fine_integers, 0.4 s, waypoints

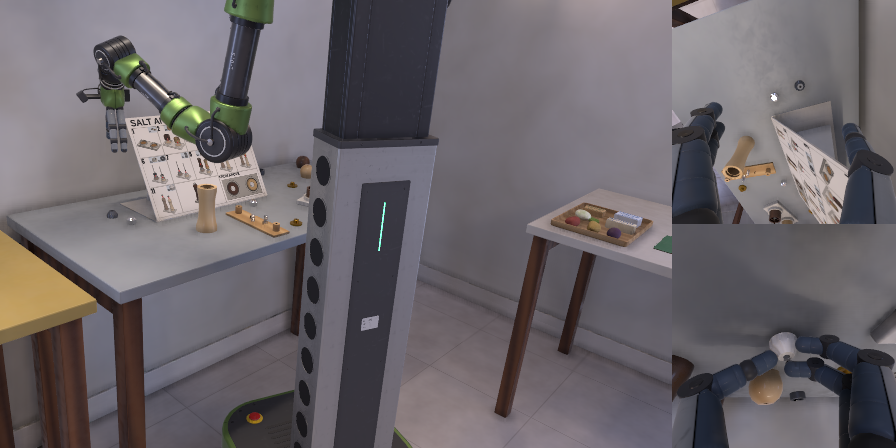R 653 -327 15, 26 38 -89, -76 64 5, 11, tips 0 -15 129, 12 19 132, -12 7 127. L 438 448 230, 0 0 -100, 100 0 0, 126, tips 0 75 145, 12 -74 147, -12 -74 147. Base. Camera -1149 691 605, 81 -48 -35, -48 -87 9
65315,-32713,1487,-11275,24622,3368,1103,0,-1495,12881,1151,1943,13216,-1152,692,12659,43782,44833,22961,-22207,-22177,34,12610,0,7518,14543,1152,-7408,14653,-1151,-7408,14653,0,0,0

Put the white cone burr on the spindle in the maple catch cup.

65256,-32770,2139,-11277,24618,3357,23,0,-990,12682,1152,747,12517,-1151,939,12837,43769,44836,22961,-22212,-22181,39,12610,0,7519,14542,1152,-7410,14652,-1151,-7410,14652,13,-3,0
